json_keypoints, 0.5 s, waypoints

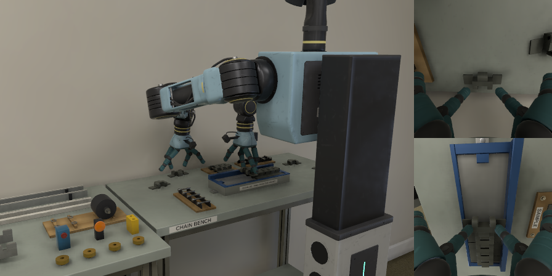R 362 -9 72, -2 1 -100, 100 -2 -2, 112, tips 19 -92 115, 19 92 115, -19 28 133, -19 -25 134. L 579 133 41, 12 0 -99, -4 100 -1, 112, tips 19 92 115, 19 -91 115, -19 -30 131, -19 30 132. Base. Camera -739 828 483, 83 -51 -22, -52 -85 1
{"right": {"points": [363.7, -9.9, 191.6, 295.8, -8.0, 72.8, 427.4, -10.0, 70.4], "thumb": [18.6, -92.1, 115.2], "index": [18.6, 91.8, 115.0], "middle": [-18.6, 27.8, 133.3], "ring": [-18.6, -24.9, 133.7]}, "left": {"points": [564.4, 133.3, 160.5, 576.4, 199.0, 41.0, 581.2, 67.4, 41.7], "thumb": [18.6, 92.3, 114.7], "index": [18.6, -91.2, 115.4], "middle": [-18.6, -30.0, 131.1], "ring": [-18.6, 29.6, 131.5]}, "base": [0.0, 0.0, 0.000]}

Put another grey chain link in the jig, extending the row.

{"right": {"points": [363.9, -10.2, 187.5, 296.0, -8.2, 68.6, 427.6, -10.2, 66.4], "thumb": [18.6, -92.2, 114.7], "index": [18.6, 91.8, 115.5], "middle": [-18.6, 13.1, 130.3], "ring": [-18.6, -10.5, 130.3]}, "left": {"points": [564.2, 132.2, 160.7, 576.2, 198.1, 41.3, 581.1, 66.5, 41.9], "thumb": [18.6, 92.0, 114.7], "index": [18.6, -91.4, 114.9], "middle": [-18.6, -30.1, 131.0], "ring": [-18.6, 29.6, 132.0]}, "base": [0.3, 0.1, 0.000]}
